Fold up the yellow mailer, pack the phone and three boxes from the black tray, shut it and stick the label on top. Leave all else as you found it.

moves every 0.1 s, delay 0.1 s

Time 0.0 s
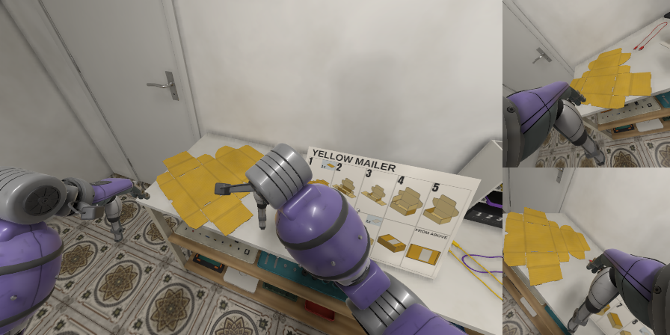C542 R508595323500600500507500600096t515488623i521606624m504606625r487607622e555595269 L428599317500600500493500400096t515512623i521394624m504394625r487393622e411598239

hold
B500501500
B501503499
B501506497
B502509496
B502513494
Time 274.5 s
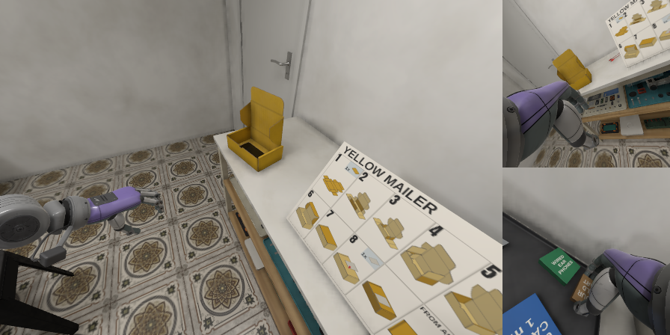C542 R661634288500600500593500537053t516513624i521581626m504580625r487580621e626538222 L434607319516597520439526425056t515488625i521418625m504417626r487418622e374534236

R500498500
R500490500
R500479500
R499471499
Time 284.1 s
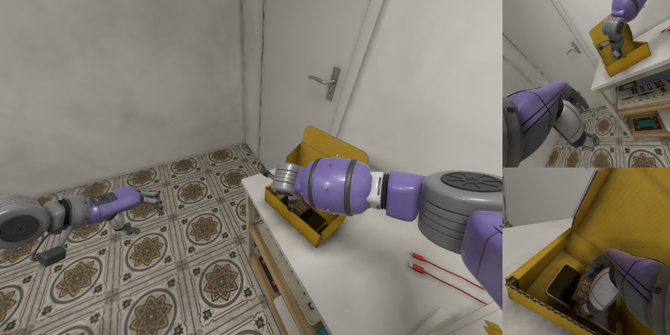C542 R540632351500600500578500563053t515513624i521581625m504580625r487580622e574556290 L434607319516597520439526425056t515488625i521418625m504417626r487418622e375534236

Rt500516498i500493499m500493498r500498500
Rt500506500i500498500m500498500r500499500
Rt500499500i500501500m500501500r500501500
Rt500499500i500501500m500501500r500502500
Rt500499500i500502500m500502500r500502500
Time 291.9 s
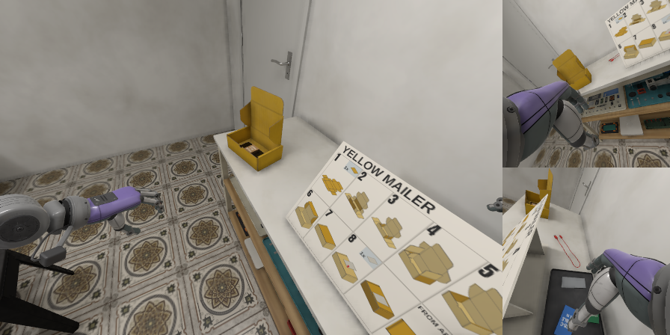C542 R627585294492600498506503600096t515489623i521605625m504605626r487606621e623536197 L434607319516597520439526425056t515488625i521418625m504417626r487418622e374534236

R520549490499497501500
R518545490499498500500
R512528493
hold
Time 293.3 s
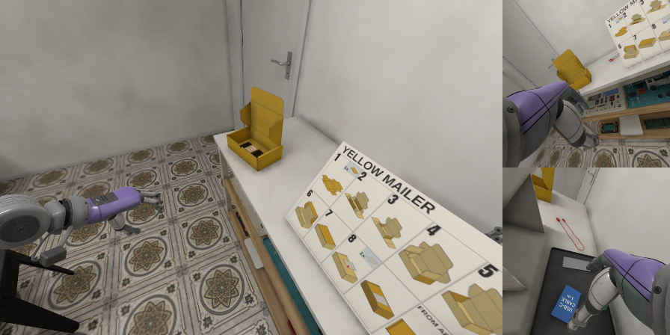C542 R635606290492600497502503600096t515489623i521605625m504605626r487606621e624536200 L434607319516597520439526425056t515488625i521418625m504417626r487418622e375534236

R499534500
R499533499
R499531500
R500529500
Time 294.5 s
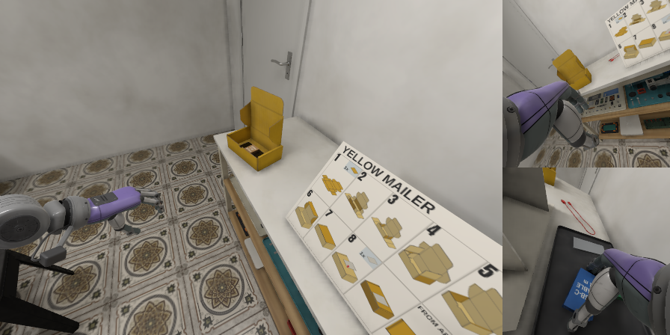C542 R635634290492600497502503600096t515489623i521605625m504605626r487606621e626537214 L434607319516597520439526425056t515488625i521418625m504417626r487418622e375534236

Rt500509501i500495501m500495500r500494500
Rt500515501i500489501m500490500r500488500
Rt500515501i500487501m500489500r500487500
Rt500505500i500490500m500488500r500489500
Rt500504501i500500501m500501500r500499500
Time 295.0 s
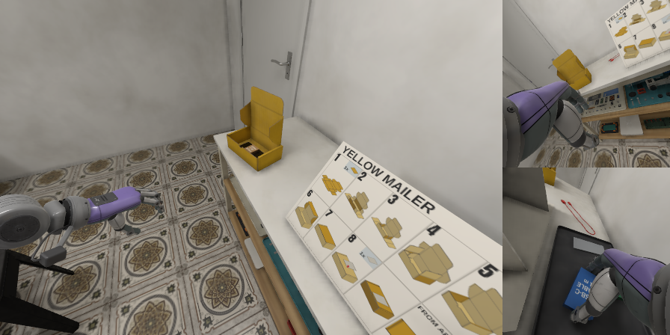C542 R635634290492600497502503600081t515499624i521595626m504596625r487595621e626537213 L434607319516597520439526425056t515488625i521418625m504417626r487418622e375534236

Rt500515501i500498501m500502500r500499500
Rt500524500i500494501m500501500
Rt500523500i500489501m500497500r501496501
Ri500487501m500494500
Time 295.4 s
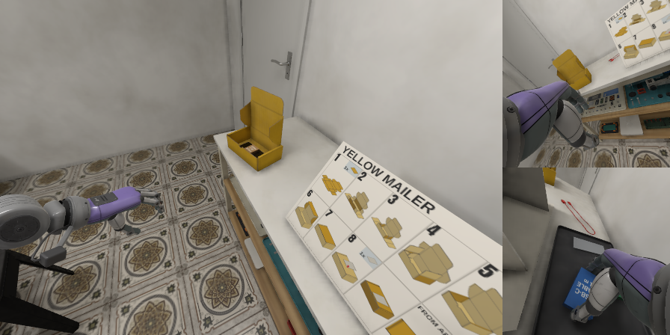C542 R635634290492600497502503600079t516502625i521597626m504597625r487596621e626537214 L434607319516597520439526425056t515488625i521418625m504417626r487418622e375534236

hold
Rt499521499r500496501
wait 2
R500491500
R500480500
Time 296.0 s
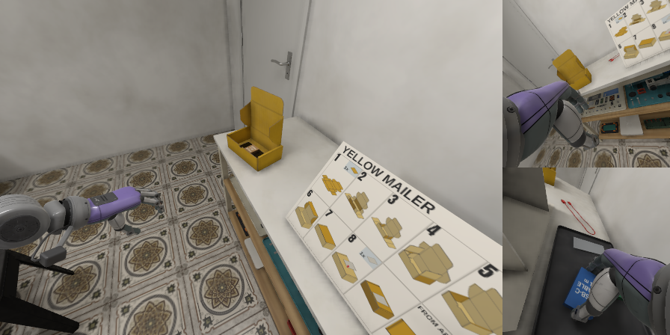C542 R635634290492600497502504600079t516502624i521596626m504596625r487596622e626537212 L434607319516597520439526425056t515488625i521418625m504417626r487418622e375534236

R500471500e499494484
R500465500e498492483 Le500500501
R499460501
R498457500
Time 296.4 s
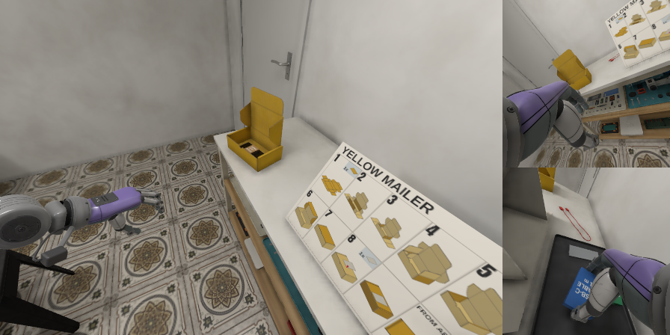C542 R635621290492600497502504600079t516502624i521596626m504596625r487596622e625535205 L434607319516597520439526425056t515488625i521418625m504417626r487418622e375534237

R500453501
R501457500
R501473500
hold
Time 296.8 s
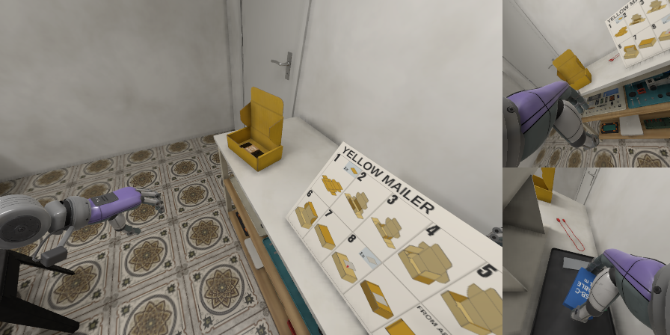C542 R635602290492600497502503600079t516502624i521596626m504596625r487596622e624533199 L434607319516597520439526425056t515488625i521418625m504417626r487418622e375534237

R500500501
Rr501497500
hold
hold
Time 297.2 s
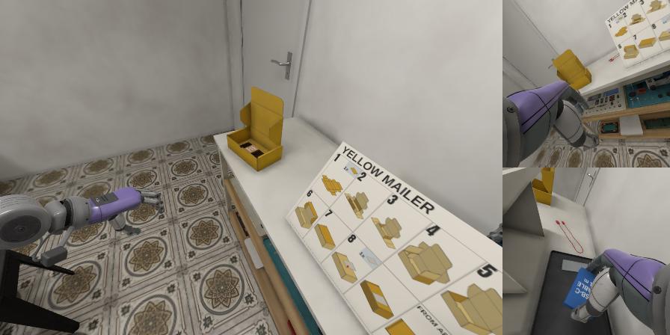C542 R635602290492600497502504600079t515502624i521596626m504596625r487596622e624533199 L434607319516597520439526425056t515488625i521418625m504417626r487418622e375534237

R499477499
R498453497
R497442496e496499488
R495443498e498503494
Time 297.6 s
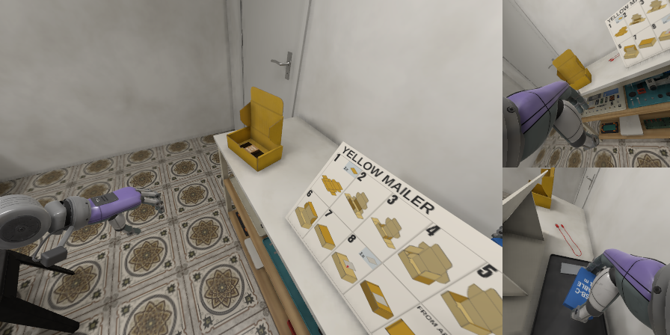C542 R634589290492600497502503600079t515502624i521596626m504596625r488596622e623532195 L434607319516597520439526425056t515488625i521418625m504417626r487418622e375534236

R494445501
R493449502
R487456504
R480465506500501500500
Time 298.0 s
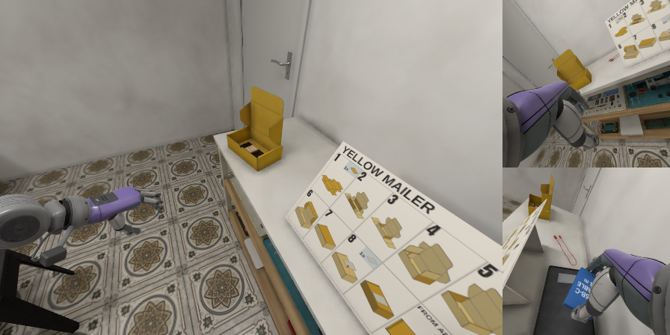C542 R631566290492600497502503600079t515502624i521596626m504596625r488596622e623531196 L434607319516597520439526425056t515488625i521418625m504417626r487418622e374534236

R473474508500502500500
R467481511501503499500
R458489514501503499500
R453496516501503499500
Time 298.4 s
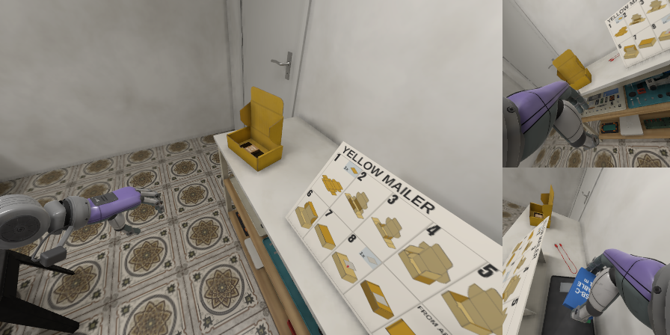C542 R619555294493600498506502600079t515502624i521596626m504596625r488596622e624530201 L434607319516597520439526425056t515488625i521418625m504417626r487418622e374534236

R450499517501503499500
R449500518501504499500
R448501518501504499500
R446501519501504499500
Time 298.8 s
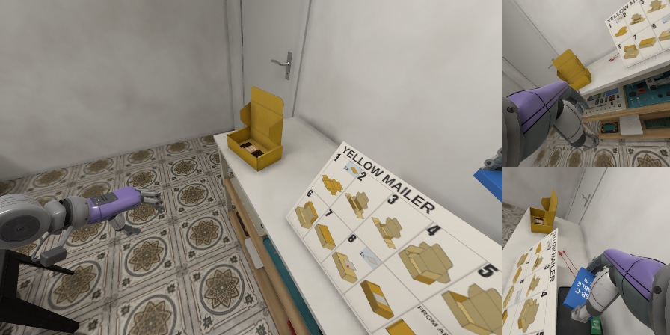C542 R597555301495600500511501599079t515502624i521596626m504596625r488596622e626529214 L434607319516597520439526425056t515488625i521418625m504417626r487418622e375534236

R446501520501504499500
R447500520502504499500e496499560
R447500518502503499500e490497559
R445500517501503499500e483494564
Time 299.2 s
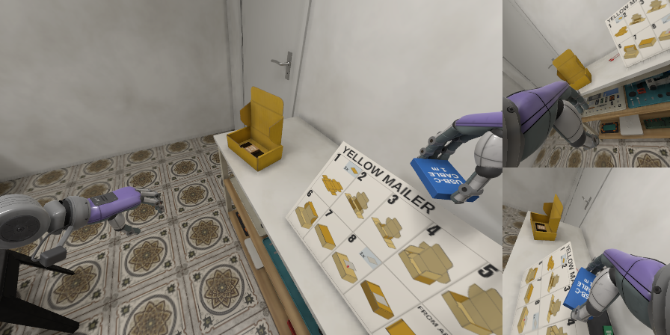C542 R577555308497600501516499599079t515502624i521596626m504596625r488596622e626530232 L434607319516597520439525425056t515488625i521418625m504417626r487418622e374534236

R445501517501504499500
R447501518501504499500
R446502519501504499500
R445502519501504499500
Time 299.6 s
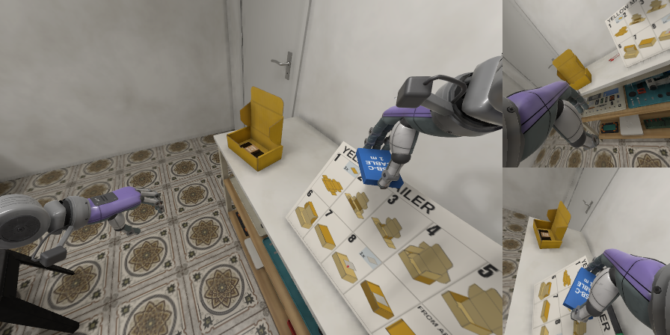C542 R551556317499600503522497597079t515502624i521596626m504596625r488596622e612528266 L434607319516597520439525425056t515488625i521418625m504417626r487418622e375534236

R445502518501504498500e452487551
R452502516501503498500e458477536
R470501510t501521500i499488501r499497500e473480519
R490500503501501500500
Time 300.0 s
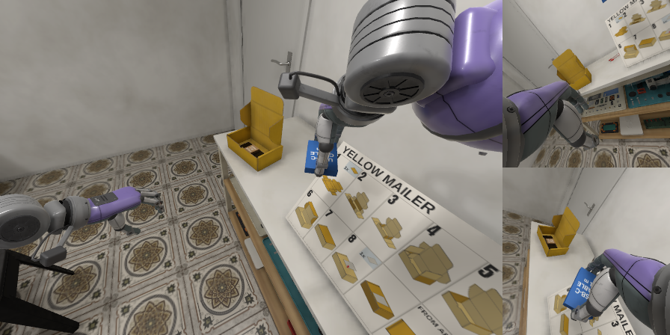C542 R531557324502600504527495596079t515502624i521596626m504596625r488596622e597522281 L434607319516597520439525425056t515488625i521418625m504417626r487418622e375534236

hold
hold
Rr501496500
hold
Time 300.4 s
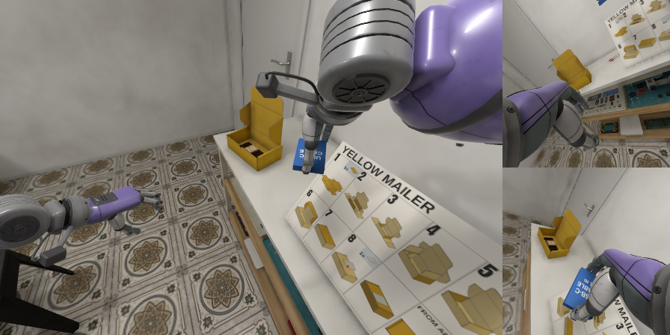C542 R528557324502600505528495596079t516502625i521596626m504596625r487596621e594520282 L434607319516597520439526425056t515488625i521418625m504417626r487418622e375534236

R500500500 B502501500
B508505500
B517511500
B527516500
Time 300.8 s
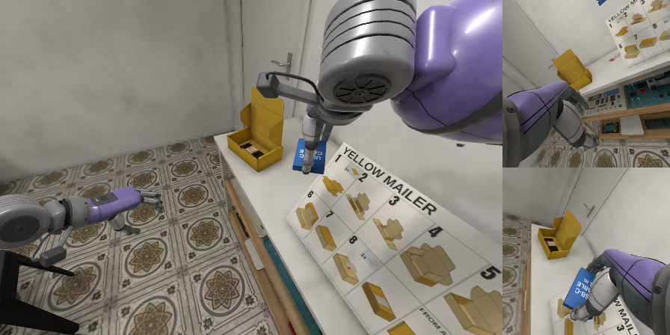C542 R528556325501600505528494596079t516502625i521596626m504596625r487596621e594520283 L433607319516597520439526425056t515488625i521418625m504417626r487418622e374534237

B535521500
B542526500
B548530500
Rt499521499 B552532499
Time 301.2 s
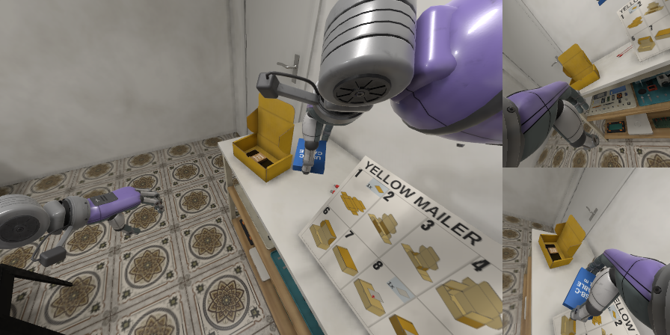C542 R528557325502600505528494596079t516502625i521596626m504596625r487596621e594520283 L433607319516597520439526425056t515488625i521418625m504417626r487418622e374534237

B555533499
B557535500
B558536500
B556535500
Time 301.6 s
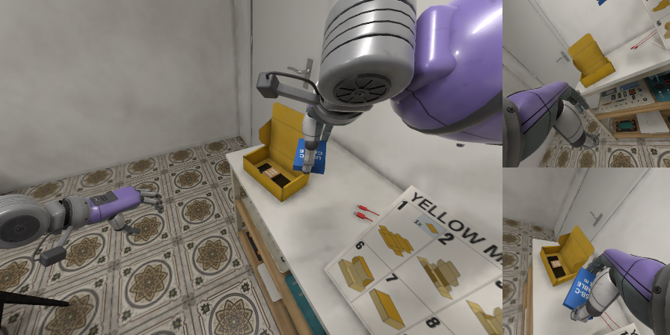C542 R528557325502600505528495596079t516502624i521596626m504596625r487596621e594520282 L434607319516597520439526425056t515488625i521418625m504417626r487418622e374534236

B553533500
B550530500
B545527500
B538524500
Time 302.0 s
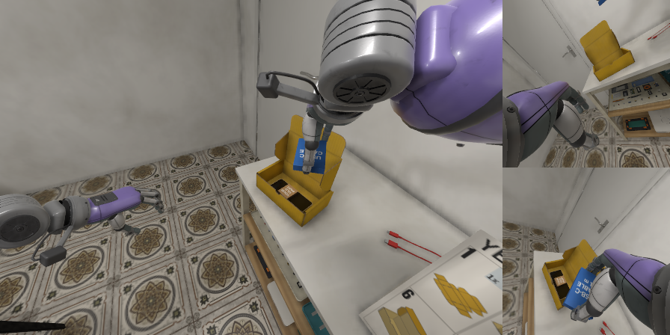C542 R528557324502600505528495596079t516502624i521596626m504596625r487596621e594520282 L434607319516597520439526425056t515488625i521418625m504417626r487418622e375534236

B531519500
B523514499
B515509499
B506504500
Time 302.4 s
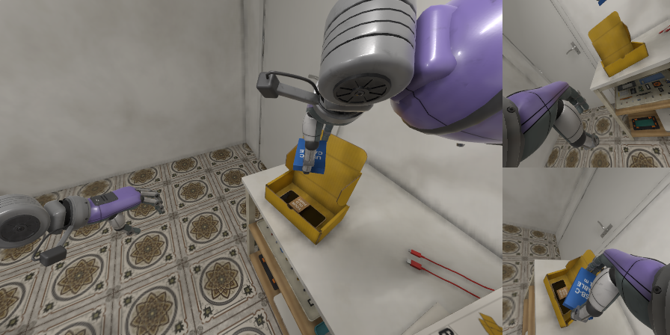C542 R528557324502600505528495596079t516502624i521596626m504596625r487596621e595520281 L434607319516597520439526425056t515488625i521418625m504417626r487418622e375534235

hold
hold
hold
hold
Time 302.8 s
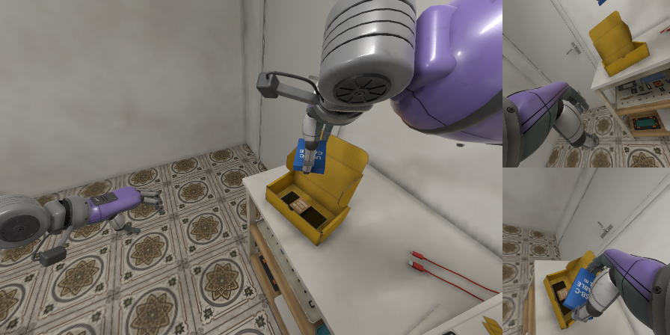C542 R528557325502600505528495596079t516502624i521596626m504596625r487596621e594520282 L434607319516597520439526425056t515488625i521418625m504417626r487418622e374534237

hold
hold
hold
R499516516500509502500
R497532532499517504500
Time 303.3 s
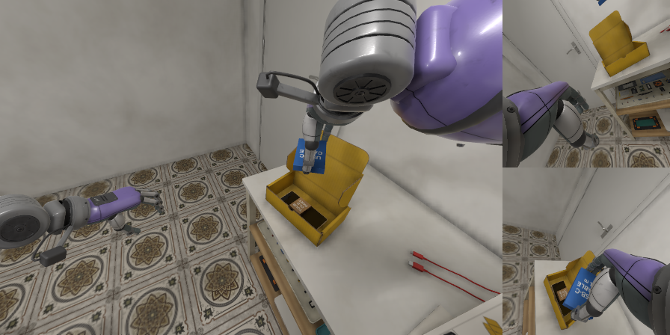C542 R528557325501600505529494595079t516502624i521596626m504596625r487596621e593522283 L434607319516597520439526425056t515488625i521418625m504417626r487418622e374534236

R496540538499521504500
R496538537500521504500
R496538537500521504500e474519515
R497537536500520504500e474518513
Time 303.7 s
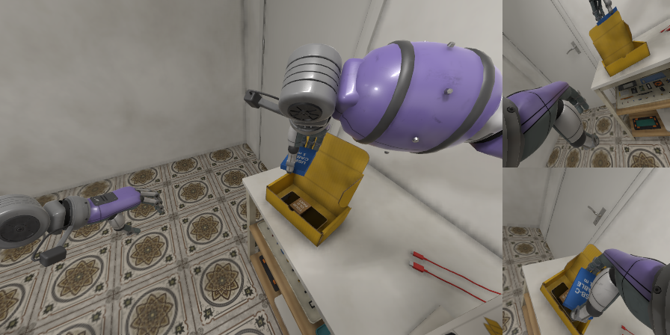C542 R527571339497600503554499584079t516502624i521596626m504596625r487596621e585529289 L434607319516597520439526425056t515488625i521418625m504417626r487418622e375534236

R499539534500519504500e474520511
R500541530500516503500t498521500i501488501m501495501r500496501e477522508
R504544522501511502500e484523504
R507547515501506501500e492524500
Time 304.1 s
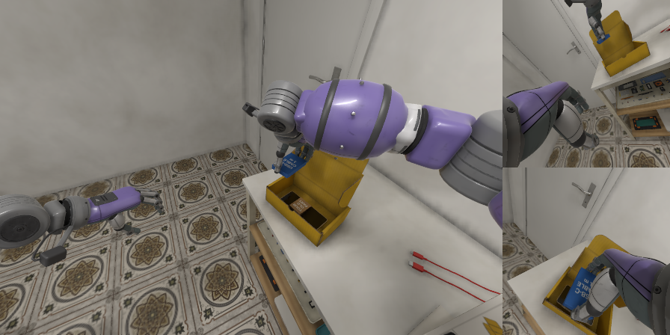C542 R526591355492600503576504565079t515502624i521595626m504596626r487596621e573540294 L434607319516597520439526425056t515488625i521418625m504417626r487418622e375534236

R509546511e496522498
R510544510t501522500m500495500r499497500e497521498
R512540510e498519497
R512536509e497518497
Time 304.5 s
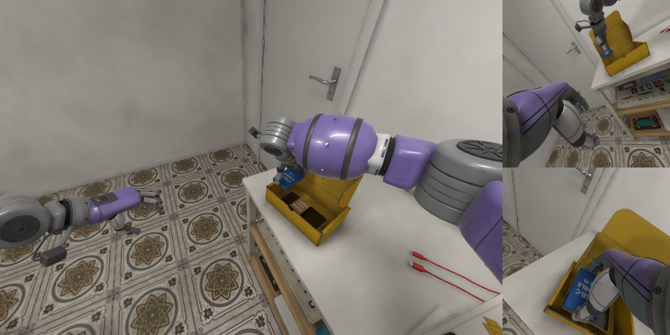C542 R530610359492600504578504563079t514502624i522595626m505596626r487596621e571549293 L434607319516597520439526425056t515488625i521418625m504417626r487418622e374534236

R508533506e496516497
R503531502t502521500i499488501r500496500e494515498
R501527500
R501523499
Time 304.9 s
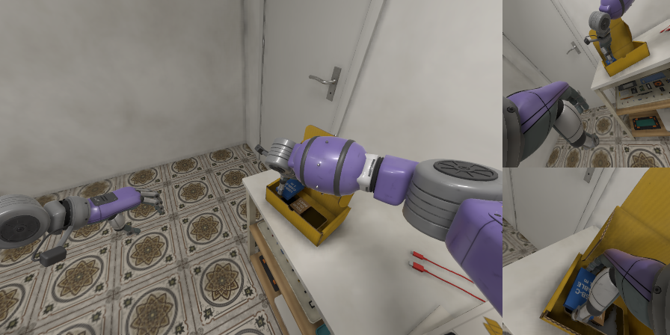C542 R533624362492600504578504563079t515502625i521595626m505596626r487596621e569555292 L434607319516597520439526425056t515488625i521418625m504417626r487418622e374534236

R500519499
R500514500
R500508501
hold
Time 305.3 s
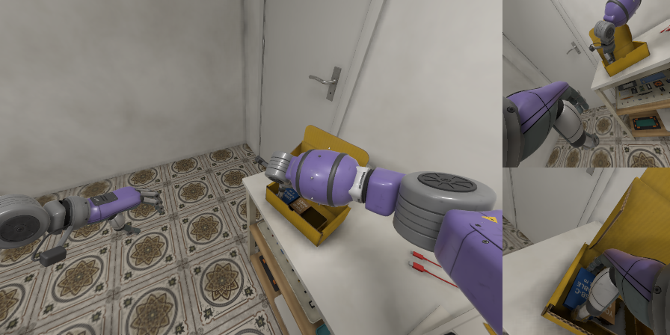C542 R533631361492600504578503563079t515502625i521595626m505596626r487596621e567559291 L434607319516597520439526425056t515488625i521418625m504417626r487418622e374534236

hold
hold
R500500500
hold
R500500499
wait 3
